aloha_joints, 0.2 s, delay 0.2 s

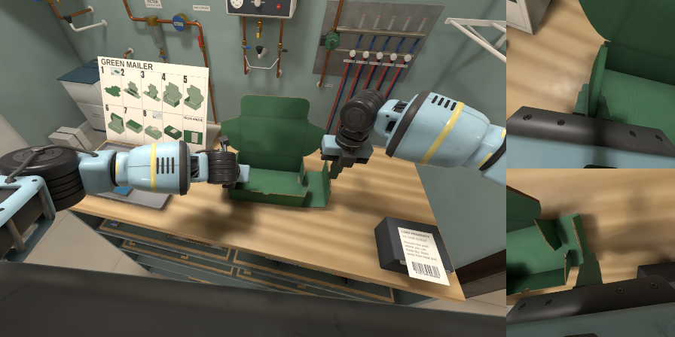R joints 96 33 -90 86 84 -85 55, 525 -184 959, 0 0 -100, -3 -100 0, 0. L joints 85 29 -97 97 35 -68 82, 553 109 884, 58 -1 -82, -2 -100 0, 9. Torso joints 492. Base. Head 6 49. Camera 123 7 1414, 66 7 -75, 10 -100 0
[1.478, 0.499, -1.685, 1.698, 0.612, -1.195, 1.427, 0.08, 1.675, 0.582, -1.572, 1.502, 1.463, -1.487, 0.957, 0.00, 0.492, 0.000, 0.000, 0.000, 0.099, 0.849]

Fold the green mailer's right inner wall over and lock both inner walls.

[1.461, 0.487, -1.699, 1.682, 0.559, -1.192, 1.454, 0.04, 1.666, 0.527, -1.598, 1.541, 1.451, -1.469, 1.054, 0.00, 0.492, 0.000, 0.000, 0.000, 0.099, 0.849]
